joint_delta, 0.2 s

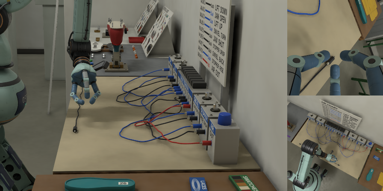R joints -5 38 139 83 -59 66, 315 -182 875, 14 -83 -54, -82 -40 41, 21, tips 0 -19 147, 16 9 147, -17 9 147. Torso joints 280. Base. Camera 401 -1763 1344, 7 96 -28, 100 -6 2

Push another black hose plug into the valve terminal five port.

R551545488476509532501t500500500i500499500m501500500 B500500500
